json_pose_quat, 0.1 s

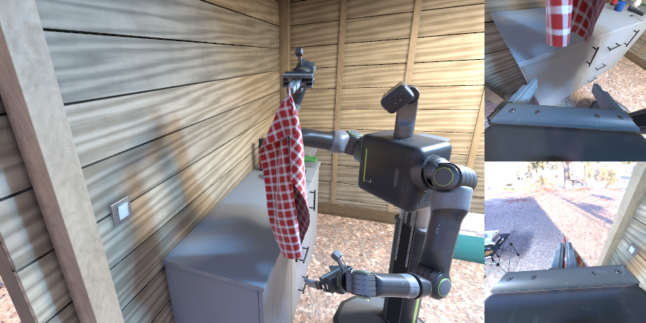R 536 -74 737, 71 65 -28, 68 -73 5, 3. L 526 111 85, 8 -86 -51, -99 -11 3, 110. Camera 1047 769 830, -33 -88 -34, -93 37 -6
{"right": {"position": [0.536, -0.074, 0.737], "rotation": [0.202, -0.738, -0.308, -0.565], "gripper": 0.003}, "left": {"position": [0.526, 0.111, 0.085], "rotation": [0.340, 0.653, -0.573, 0.360], "gripper": 0.110}}

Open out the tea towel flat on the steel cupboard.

{"right": {"position": [0.533, -0.064, 0.738], "rotation": [0.201, -0.737, -0.307, -0.568], "gripper": 0.006}, "left": {"position": [0.527, 0.108, 0.083], "rotation": [0.340, 0.642, -0.581, 0.366]}}
